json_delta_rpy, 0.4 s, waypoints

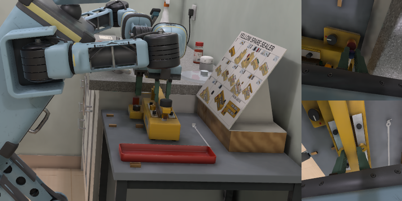R 461 30 105, 0 0 -100, 100 0 0, 25. L 393 185 87, 0 0 -100, 0 100 0, 14. Base. Camera 217 -1636 536, 12 96 -25, 99 -10 9

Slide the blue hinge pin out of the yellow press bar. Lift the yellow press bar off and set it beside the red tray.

{"right": {"position": {"x": 0.0, "y": -0.1, "z": -0.8}, "rotation": {"roll": 0.0, "pitch": -0.1, "yaw": 0.0}, "grip": 0.00}, "left": {"position": {"x": -2.7, "y": 0.5, "z": -0.1}, "rotation": {"roll": 0.0, "pitch": 0.1, "yaw": 0.0}, "grip": 0.00}}
